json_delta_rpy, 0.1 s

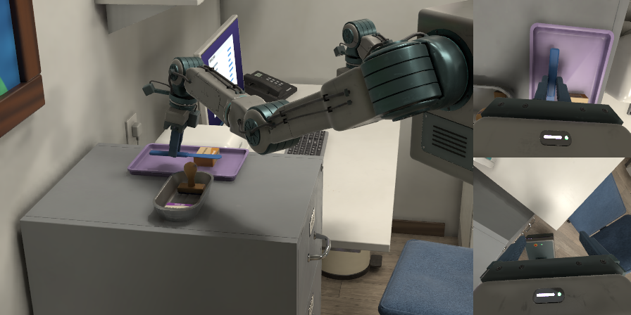R 724 -240 84, 0 0 -100, 0 -100 0, 110. L 830 257 55, 14 15 -98, 71 -71 -1, 17. Camera -790 1085 793, 78 -49 -39, -54 -84 -3

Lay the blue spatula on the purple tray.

{"left": {"position": {"x": 0.1, "y": -0.2, "z": -6.2}, "grip": 0.09}}
